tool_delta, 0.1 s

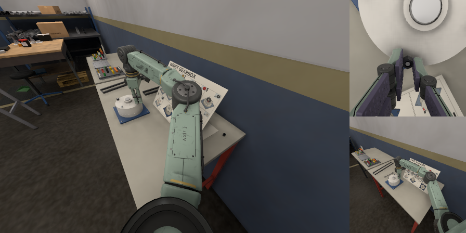R -213 394 585, -1 100 0, -6 0 100, 12. Base. Head -8 42. Camera 490, 0 67 74, 100 0 0

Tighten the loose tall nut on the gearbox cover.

R497497500501499563488 B500500500
